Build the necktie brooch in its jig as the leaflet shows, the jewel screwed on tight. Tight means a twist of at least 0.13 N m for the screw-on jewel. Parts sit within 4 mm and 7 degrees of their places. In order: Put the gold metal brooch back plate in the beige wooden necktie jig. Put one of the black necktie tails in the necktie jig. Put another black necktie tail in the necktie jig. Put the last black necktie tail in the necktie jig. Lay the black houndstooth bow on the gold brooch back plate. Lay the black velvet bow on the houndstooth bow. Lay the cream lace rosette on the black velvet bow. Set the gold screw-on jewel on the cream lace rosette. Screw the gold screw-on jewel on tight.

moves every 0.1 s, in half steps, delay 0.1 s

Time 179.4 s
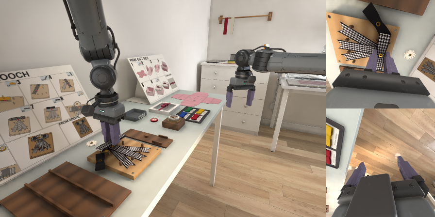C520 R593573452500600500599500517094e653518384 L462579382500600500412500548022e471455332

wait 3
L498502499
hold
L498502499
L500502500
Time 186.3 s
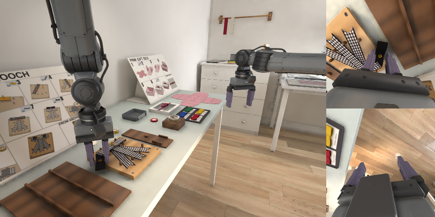C520 R593573452500600500599500517094e653518384 L457585363500600500405500468030e470450327

hold
hold
L500500500500500500495
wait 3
L500500500500500500495
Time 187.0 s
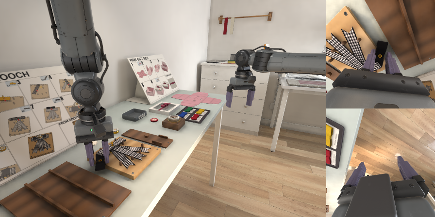C520 R593573452500600500599500517094e653518384 L457585364500600500405500468025e470450328

L500500500500500500495
hold
hold
L500500500500500500495
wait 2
L501500498500500500504
L502500497
L502498492
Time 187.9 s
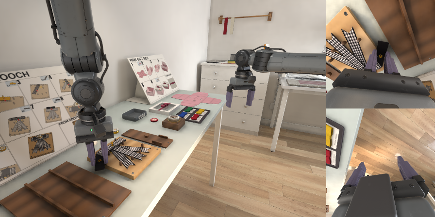C520 R593573452500600500599500517094e653518384 L457585363500600500405500468023e470450327

L504498489
L505500487
L505502487
L505500487
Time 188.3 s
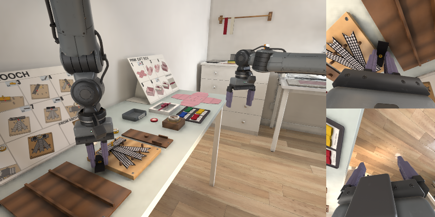C520 R593573452500600500599500517094e653518384 L458585361500600500405500468023e470449327

L506500485
L506500482
L506498482
L506490485500504500500
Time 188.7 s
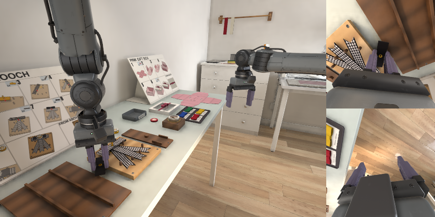C520 R593573452500600500599500517094e653518384 L459585357500600500405500468023e470447326

L506480490500510500500
L503474499500518500500
L500472507501526498500
L499476518501532498500
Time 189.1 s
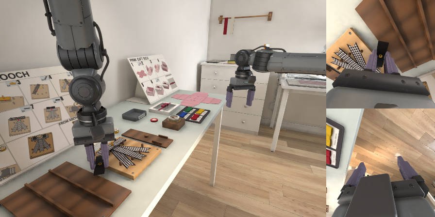C520 R593573452500600500599500517094e653518384 L460580356500600500402500478023e470441325

L499482525500534500500
L499488530500534500500
L499490534500536500500
L499492537500536500500
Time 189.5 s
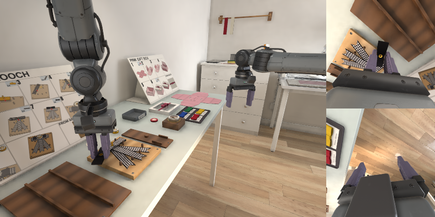C520 R593573452500600500599500517094e653518384 L460576363500600500400500508023e470441326

L502496540500534500500
L502498548500534500500
L503498555499534502500
L502500557499532502500
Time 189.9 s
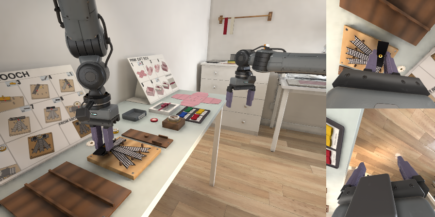C520 R593573452500600500599500517094e653518384 L461575371500600500405500531023e470447328

L504504553500526500500
L503508539500518500500
L503510523500510500500
L501506510
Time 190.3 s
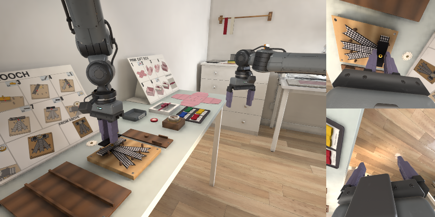C520 R593573452500600500599500517094e653518384 L461577381500600500412500547023e470453331

hold
L498500499
hold
hold
hold
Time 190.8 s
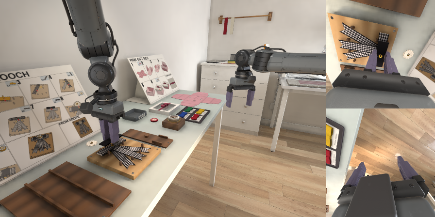C520 R593573452500600500599500517094e653518384 L461577382500600500412500547023e470454331

hold
L501502498
L501504498e500500504
L501506498e500498504
L499506502e500500504
hold
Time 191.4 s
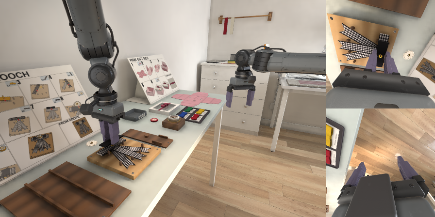C520 R593573452500600500599500517094e653518384 L461578382500600500412500547023e470454332

L500502500
L501502498
hold
L500502500
L500502500
